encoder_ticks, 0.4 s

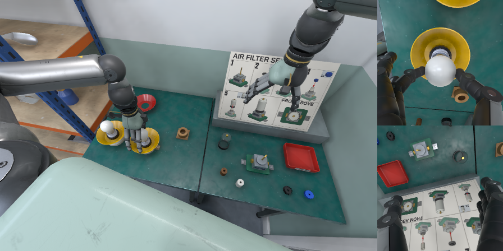R joints 117 19 -107 89 -83 25 68, 556 -90 1113, 0 0 -100, 0 100 0, 126, tips 0 -75 145, 23 74 147, 0 74 147, -23 74 147. L joints 78 75 -89 128 -83 -9 -25, 373 352 920, 0 0 -100, 97 22 0, 46, tips 0 33 144, 23 -77 145, 0 -31 146, -23 -79 145. Torso joints 776. Base. Camera 121 28 1491, 53 21 -82, 37 -93 0
3378,2260,831,3057,1104,2338,2819,126,0,-75,145,23,74,147,0,74,147,-23,74,147,2941,2903,1034,3502,1099,1949,1765,46,0,33,144,23,-77,145,0,-31,146,-23,-79,145,776,0,0,2048

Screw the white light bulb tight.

3378,2260,831,3056,1103,2338,2819,126,0,-75,145,23,74,147,0,74,147,-23,74,147,2938,2902,1035,3503,1097,1948,1803,31,0,12,139,23,-78,145,0,1,136,-23,-78,146,775,0,0,2048
